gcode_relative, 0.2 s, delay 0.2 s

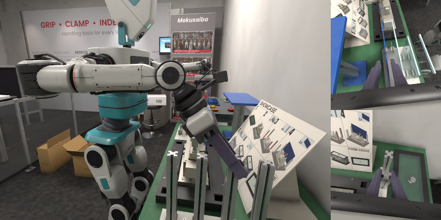R 608 -442 993, 61 9 -79, 15 -99 1, 25. L 442 253 1013, 9 -60 -79, -99 -14 0, 30. Base. Camera 568 -836 1223, -32 91 -25, 94 33 0

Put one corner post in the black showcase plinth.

T1 G91 G1 X0.1 Y0.0 Z17.6 A0.0 B0.0 C0.0 S0.0
